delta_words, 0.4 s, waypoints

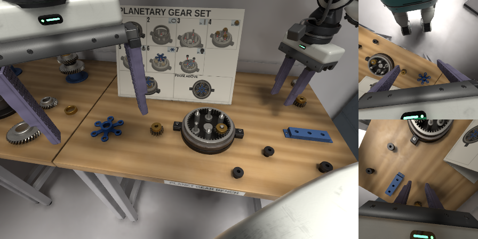R 312 326 413, -1 100 0, -33 0 94, 46. L -127 201 195, 0 100 0, -89 0 -45, 128. Base. Head -27 46. Camera 1263, 0 72 69, 100 0 0

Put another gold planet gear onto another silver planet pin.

R right 105 down 23 away 53 tipright 1 L right 0 tipaway 0
